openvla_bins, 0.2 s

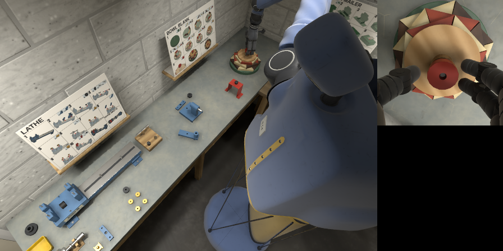R 430 -552 1668, 1 54 84, 4 84 -54, 56, tips 0 -40 176, 15 39 178, -15 38 178. Base. Camera 2106, 0 -54 -84

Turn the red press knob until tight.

127 129 127 127 83 60 93 128 128 128 128 128 128 128 128 128 128 128 128
